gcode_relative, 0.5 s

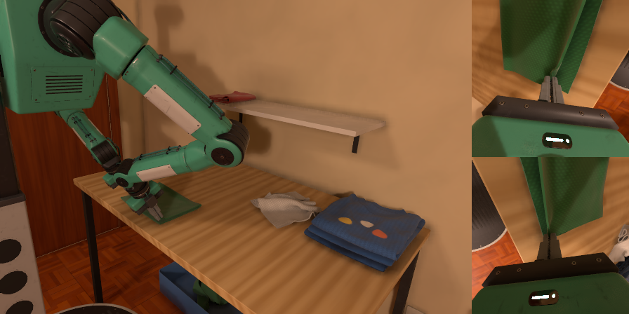R 310 -105 30, 47 -1 -88, 88 0 47, 3. L 339 136 32, 45 1 -89, -89 0 -45, 3. Base. Camera -225 -965 584, 69 65 -32, 69 -72 4

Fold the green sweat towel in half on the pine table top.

T1 G91 G1 X0.4 Y0.1 Z-1.4 A-0.1 B-0.2 C0.0 S0.0
T2 G91 G1 X-4.8 Y0.4 Z-2.4 A-0.1 B-0.3 C0.0 S1.3
